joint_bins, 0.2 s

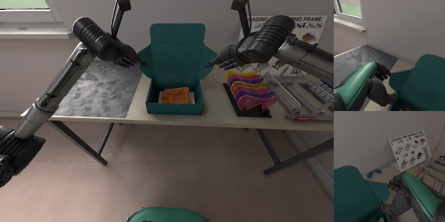R joints 91 53 -67 114 39 -76 121, 639 -148 182, 50 50 -71, 70 -71 0, 49, tips 15 15 125, 21 79 125, 4 79 125, -12 79 122, -28 81 110. L joints 66 37 -37 114 25 -88 103, 639 141 183, 50 -50 -71, -71 -71 0, 49, tips 15 -15 124, 21 -79 126, 4 -79 125, -12 -80 122, -28 -82 109. Torso joints 156. Base. Head 3 34. Camera 192 5 391, 67 5 -74, 6 -100 -1

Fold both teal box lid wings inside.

128 132 130 132 130 127 128 130 128 128 128 128 128 128 128 128 128 128 128 128 128 128 128 125 132 131 133 130 128 128 132 128 128 128 128 128 128 128 128 128 128 128 128 128 128 128 128 128 128 128 128 128
